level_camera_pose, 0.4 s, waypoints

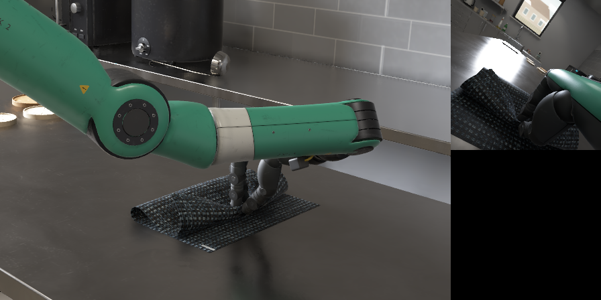R 45 460 1223, -26 93 27, -68 -38 63, 0, tips 20 42 153, 30 61 154, 6 62 154. Camera 494, 1 29 96, 100 -4 0
R511615556474593527432462563000t500500500i500500500m500500500

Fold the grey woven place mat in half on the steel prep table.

R511615556474593527432462563023t501493500i500520502m500518500
